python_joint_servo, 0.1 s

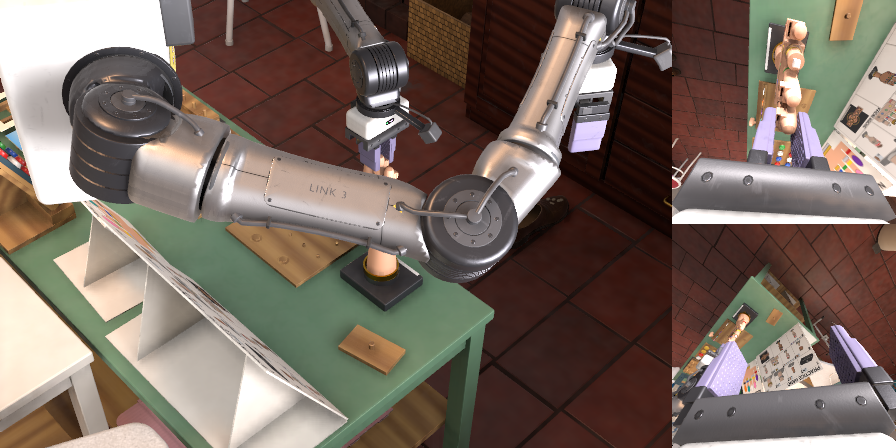R joints 75 21 -56 84 71 -115 54, 590 -122 560, 0 0 -100, 0 -100 0, 94. L joints 57 43 -89 117 59 -82 -159, 390 158 288, -1 -1 -100, -82 -57 1, 21. Torso joints 622. Camera 157 -1082 1350, 9 71 -69, 99 -14 -2
right.servo_j([1.305, 0.369, -0.980, 1.460, 1.239, -2.014, 0.940])
right.gripper.move(0.094)
left.servo_j([0.996, 0.745, -1.549, 2.046, 1.034, -1.433, -2.775])
left.gripper.move(0.021)
torso.move(0.622)

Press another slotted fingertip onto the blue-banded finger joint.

left.servo_j([0.996, 0.747, -1.549, 2.045, 1.034, -1.432, -2.775])
left.gripper.move(0.000)
